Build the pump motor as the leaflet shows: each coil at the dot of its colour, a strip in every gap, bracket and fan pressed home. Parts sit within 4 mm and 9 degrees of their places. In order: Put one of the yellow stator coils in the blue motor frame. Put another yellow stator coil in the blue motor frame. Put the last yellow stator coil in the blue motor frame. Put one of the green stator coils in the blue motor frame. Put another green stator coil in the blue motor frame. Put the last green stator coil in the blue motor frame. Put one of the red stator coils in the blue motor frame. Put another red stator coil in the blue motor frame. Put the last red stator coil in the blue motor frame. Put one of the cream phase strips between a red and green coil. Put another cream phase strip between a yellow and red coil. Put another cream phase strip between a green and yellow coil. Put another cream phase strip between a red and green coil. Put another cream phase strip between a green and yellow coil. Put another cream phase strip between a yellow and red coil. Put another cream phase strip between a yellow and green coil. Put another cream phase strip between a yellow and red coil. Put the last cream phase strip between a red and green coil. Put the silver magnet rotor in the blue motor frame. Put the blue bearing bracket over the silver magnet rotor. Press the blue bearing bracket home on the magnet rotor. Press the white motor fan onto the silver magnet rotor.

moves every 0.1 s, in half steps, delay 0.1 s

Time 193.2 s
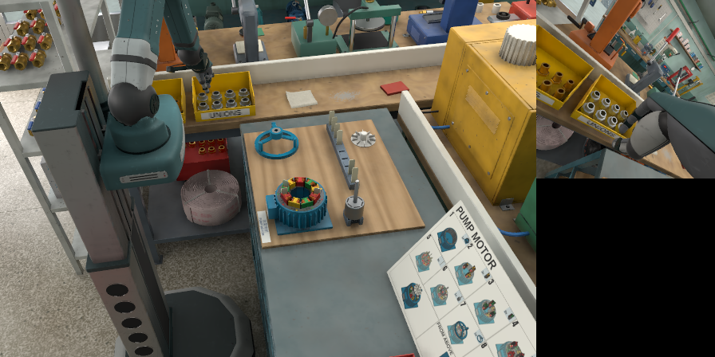C542 R441727615507600505514494599004t515533624i516560626m507544574e429597548

hold
hold
R504500500
hold
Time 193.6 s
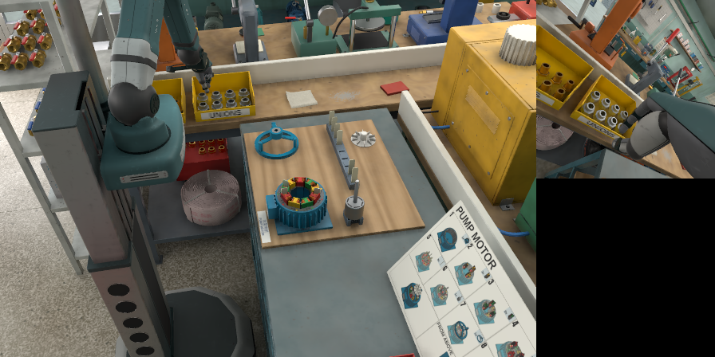C542 R440727615507600506513493599004t515533624i516560626m507544574e429597548

hold
R504500498t500499500i499501499
R526506494500502498500t500495500i499505499
R551512490500506496500i499505500
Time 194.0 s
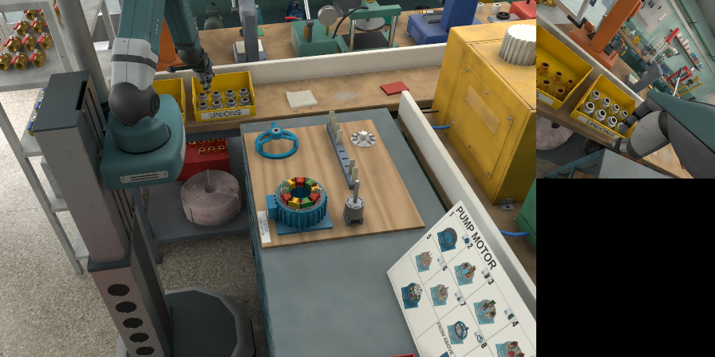C542 R441727615508600506514493599004t515533624i516560626m507544574e429597548

R579518484499508492500t500497500
R600522476497510490500
R614524473497512488500
R620526472497512488500
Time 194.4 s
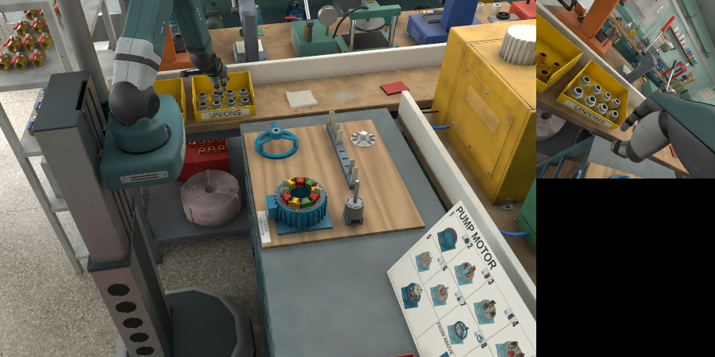C542 R457731612513599504519494598011t515528624i515565625m507544574e436599549

R626528474497512488500
R624528472497512488500
R626528470495512488500
R626526470495510488500
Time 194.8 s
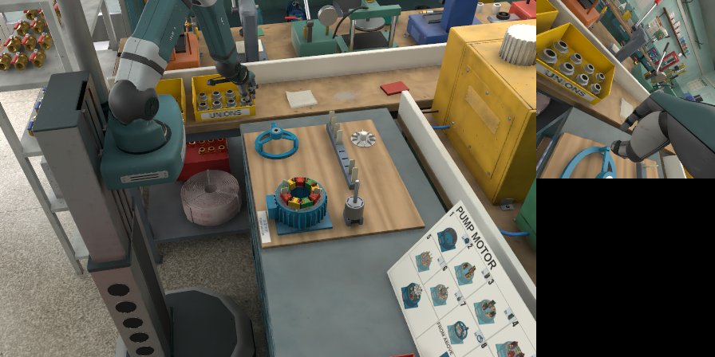C542 R479736608520598500526494596011t515528624i515565625m507544574e449605549

R624526472495510488500
R624526472495508488500
R624526472493506489500
R624526470493506489500
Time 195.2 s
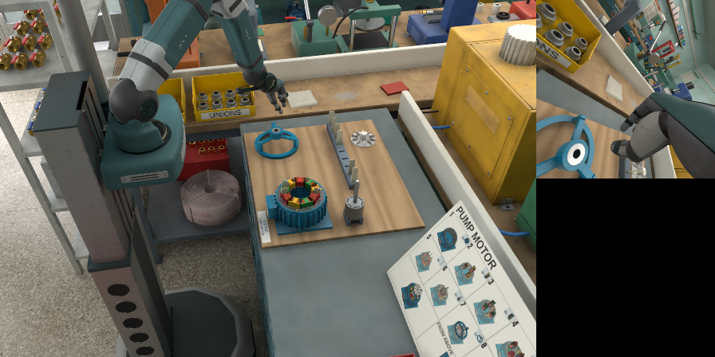C542 R508743601528596494534496594011t515528624i515565625m507544574e462613547

R624526470493506489500
R622526472493506489500
R614526475493504491500
R605524478493502491500
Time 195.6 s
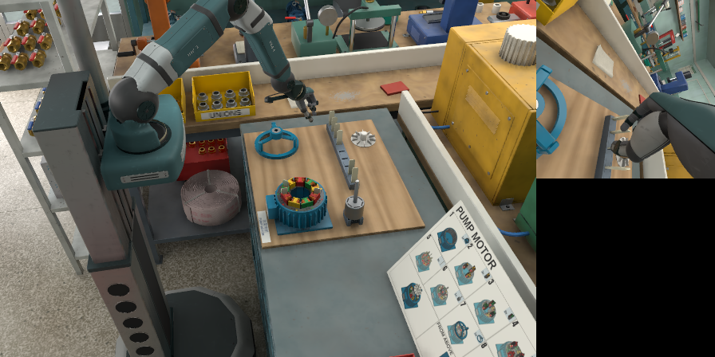C542 R534748596535593488538498592011t515528624i515565625m507544574e474624543

R581518482495502492500
R555510486498502494500
R527504492498500496500
hold
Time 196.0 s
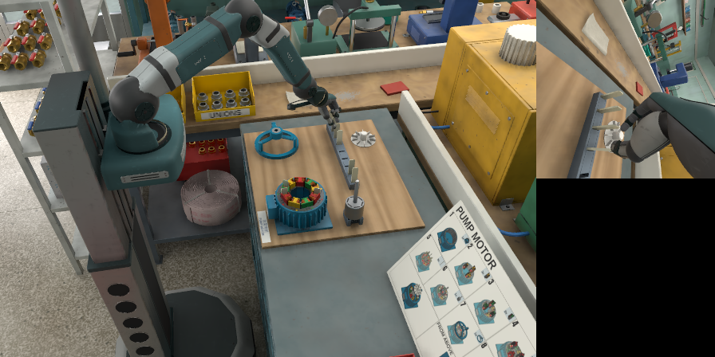C542 R552752592539590483540500592011t515528624i515565625m507544574e481633541

hold
R500500500
R502500498
R507506485500502500500
R510514475500504500500
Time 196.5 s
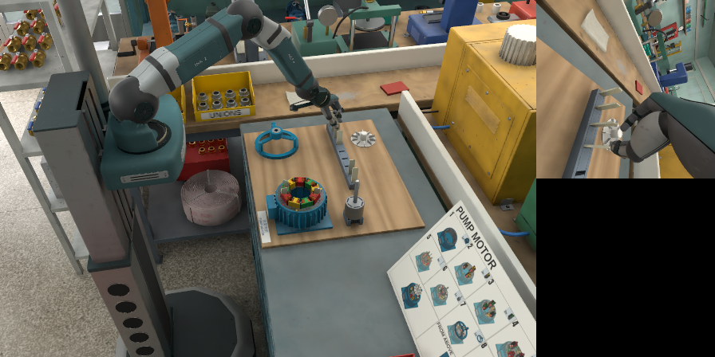C542 R554753591540590483539500592011t515528624i515565625m507544574e482634540

R508528477500504500500
R505536488
R502526496
hold
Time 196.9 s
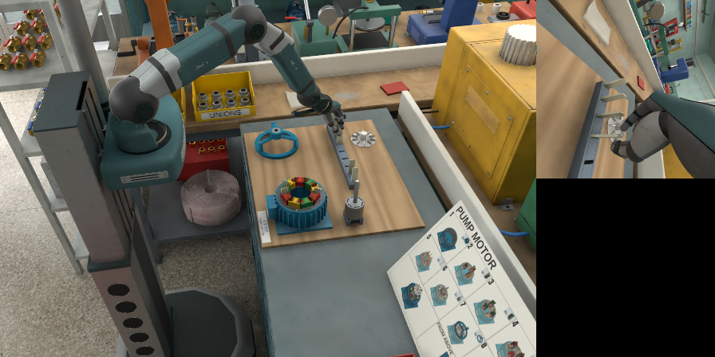C542 R555757587540590482541500591011t515528624i515565625m507544574e484637540

hold
Rt500505500i501495500
hold
Ri501494500
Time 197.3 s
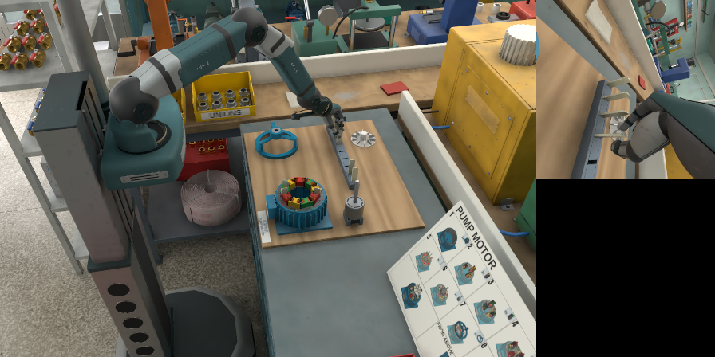C542 R555759587540590482542500591010t515529624i515564626m507544574e484638540

Rt500504500i500494500
R500500500t500504500i500495500
Ri501494500
Rt500504500i501494500
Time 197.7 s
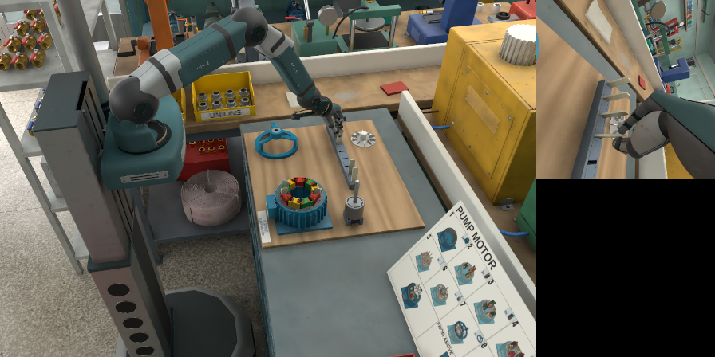C542 R555759587540590482542500591000t515535624i516557626m507544574e484638540

Rt500500499
Rt500504499i500495498m500500499
Rt501509497i501492496m500500497
Rt502512496i502492496
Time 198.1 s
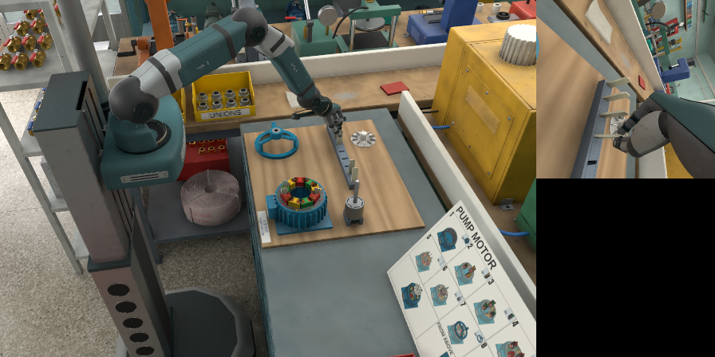C542 R555759587540590482541500591000t515535624i516553626m507544574e484638540

Rm500500497
Rt502511497i501491497m500500497
Rt502510497m500500497
Rm500500497
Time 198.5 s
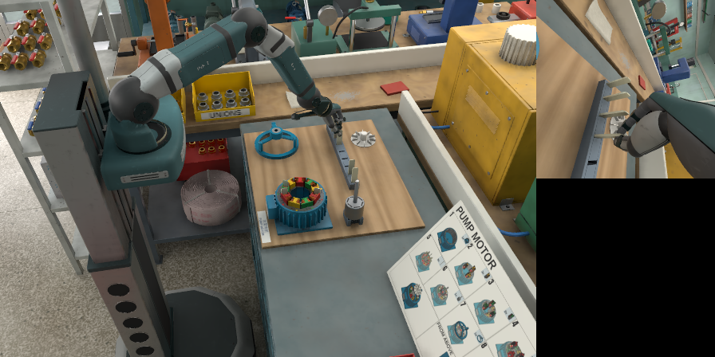C542 R555759587540590482541500591000t515537624i517553625m507544570e484638540

R500496500m500500497
R500476500
R500452498m500500497
R497438488502502500500
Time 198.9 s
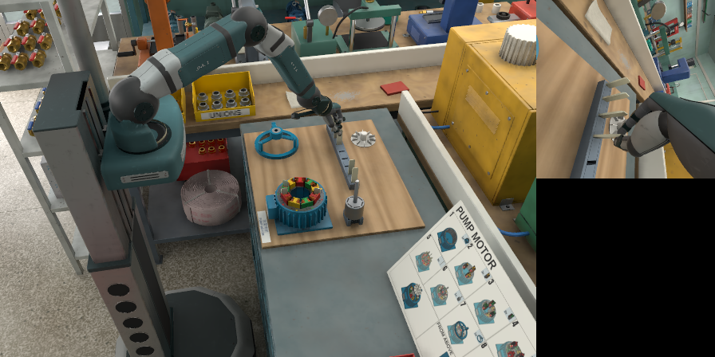C542 R555757587540590482541500591000t515537624i516553625m507544567e483637539

R492436473502504500500
R482444445502508500500m500501498
R474456420502510500500
R466464400502514500500
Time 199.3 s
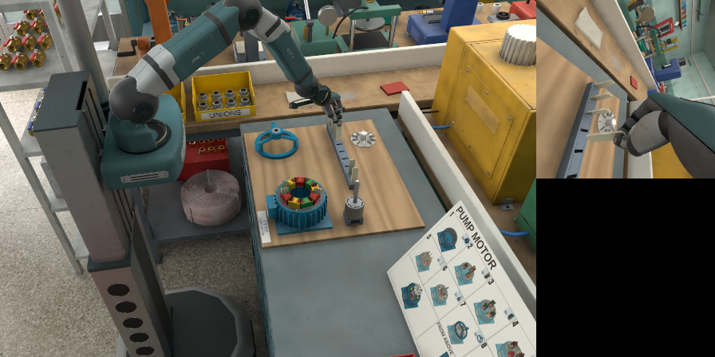C542 R553744581540590482544499590000t516539624i516553625m507544564e481624535

R463470387502516500500
R462474381502518500500
R462474381502518500500
R460474379502520498500
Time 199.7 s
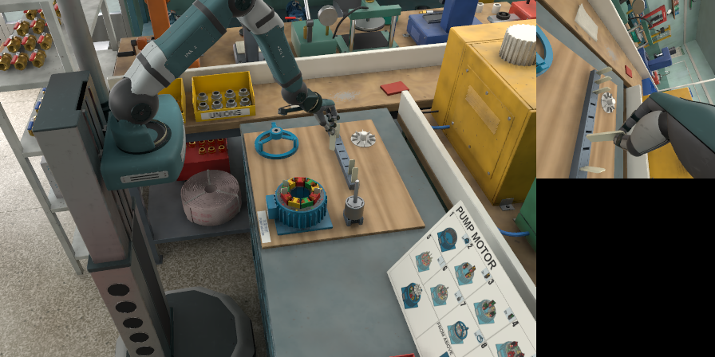C542 R546738562539590480552497585000t516539623i516553625m507545563e478611525

R460474377502522498500
R462474377502522500500
R462476377500524500500
R462476377500526498500
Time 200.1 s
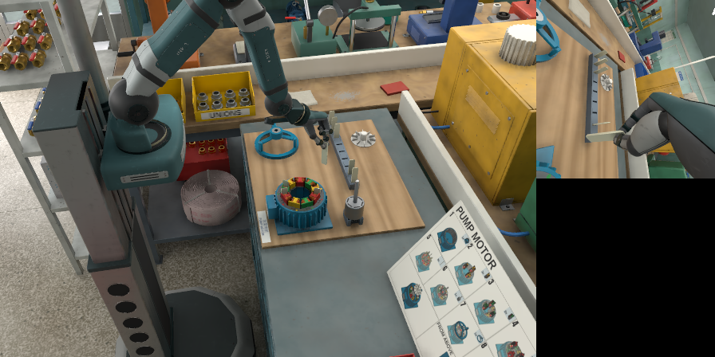C542 R535732534536590476566494575000t516539623i516553625m507545563e474601514

R462480379502526498500
R465490386502526498500
R470502400500524498500
R482518429500516500500
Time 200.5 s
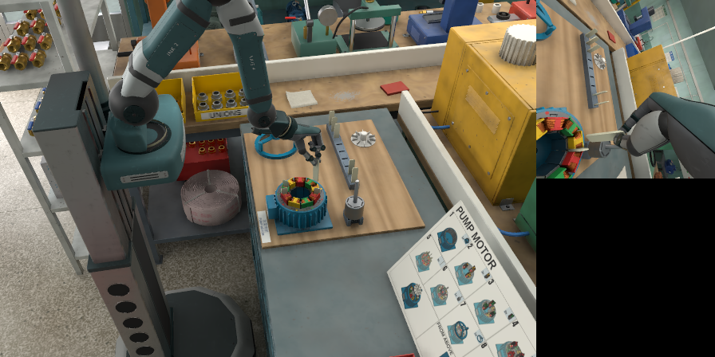C542 R527727510533590471579491561000t516539623i516553625m507545563e471595502

R491530461500510500500
R496524480t500508497i502490496
hold
hold
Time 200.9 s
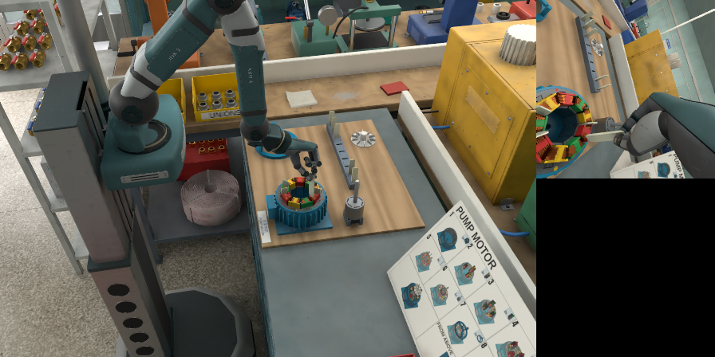C542 R524732501530590469583491554000t516539623i516553625m507545563e475598498

hold
R498502502496496498500
R496504506496494496500
R496506504498496496500
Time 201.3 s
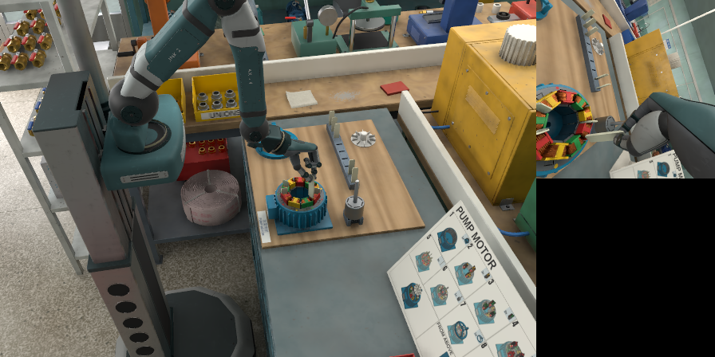C542 R524732501531589468583491555000t516539623i517553625m507545563e476598498

R498506502
R500508500
R500510500
R500514498
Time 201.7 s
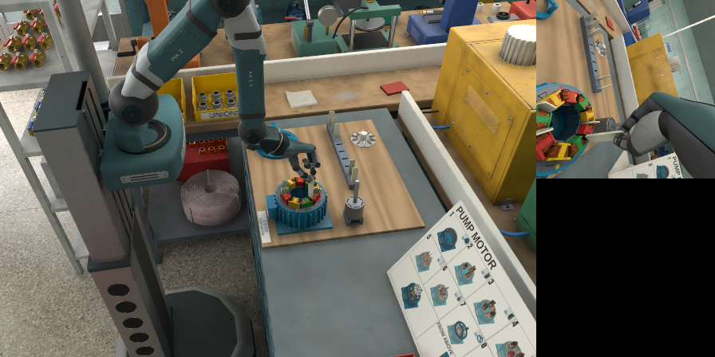C542 R523733501533588467582490557000t516539623i517553625m507545563e477600498

R500518498
hold
R500504500
hold
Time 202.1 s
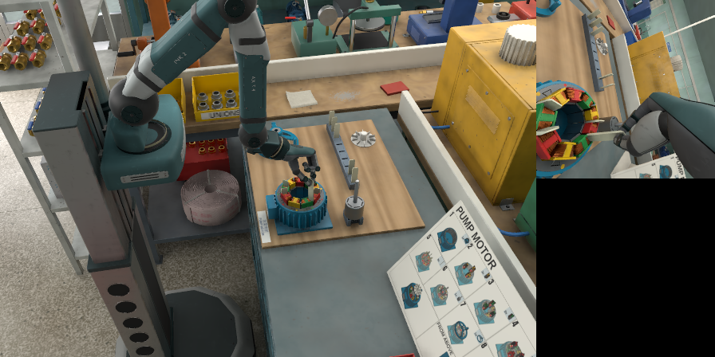C542 R523736501533588467582490557000t516539623i517553625m507545563e480603498

hold
R502518500
R502538498
R502550498
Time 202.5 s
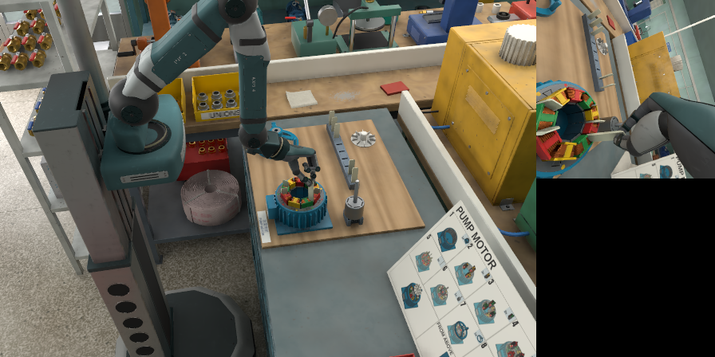C542 R523738501533588467582490557000t516539623i517553625m507545563e481604499

R502552498500500500500
R500548500
R498540500
R500522500
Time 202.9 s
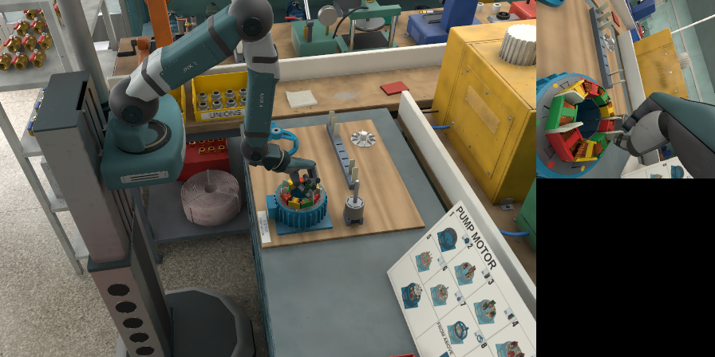C542 R524749501533588467582491557000t516539623i517553625m507545563e489615499

R500508500
hold
hold
Rt501504499i501495498
Rt501500500i500501500
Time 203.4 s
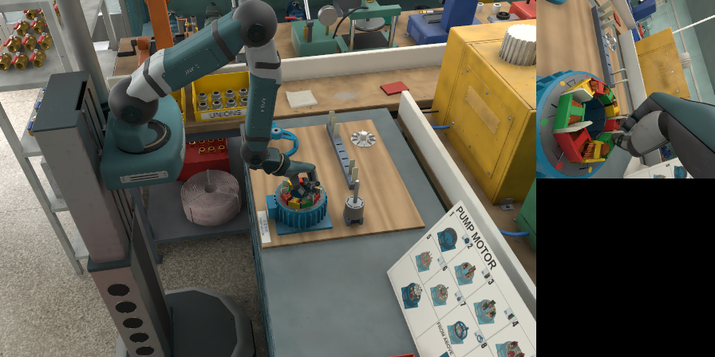C542 R524751501534588467582490557000t514539623i517553625m507545563e490617499

Rt500498500i500502500
R500506500t500495500i500504500
hold
hold
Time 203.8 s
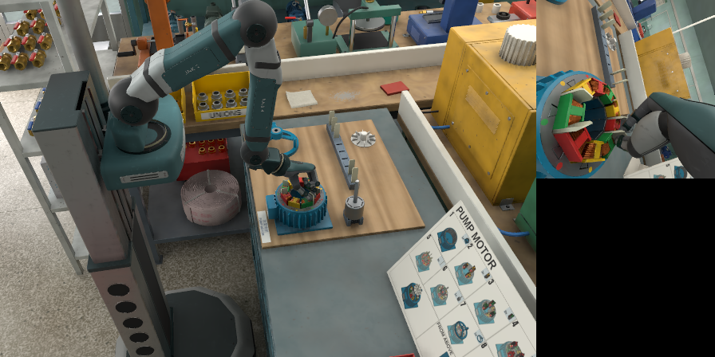C542 R524751501534588467582490557000t514539623i517555625m507545563e490617499

hold
Rt501496501i500503501
R500492502i499504501
R500470504500498502500t501496502
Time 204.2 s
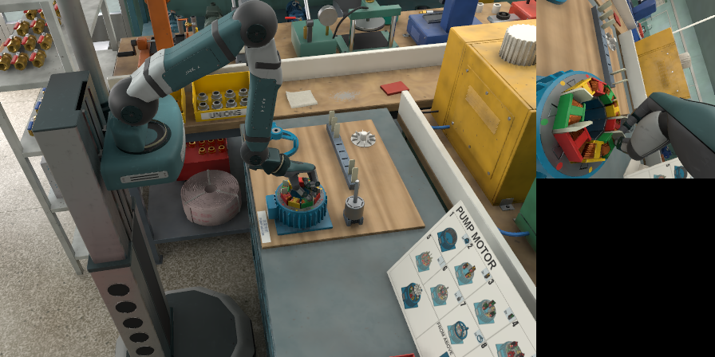C542 R524751501534588467582490557000t514537622i517555625m507545563e490618499

R508458525500492500500t500499501i499504500m500500502
R517464557498484500500t500501501m500498504
R527480588498476502500t500496500i499506500m500497505
R535496614498472502500t501495500m499499507
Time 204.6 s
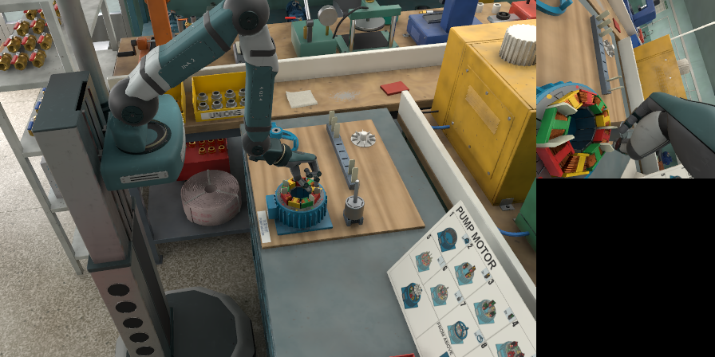C542 R526744507535588468578491562004t514534624i516560625m507544565e486611503

R536508626498470502500m499500506
R536514630498472502500
R536514632498474502500m500500502
R537514634498474502500m500501502
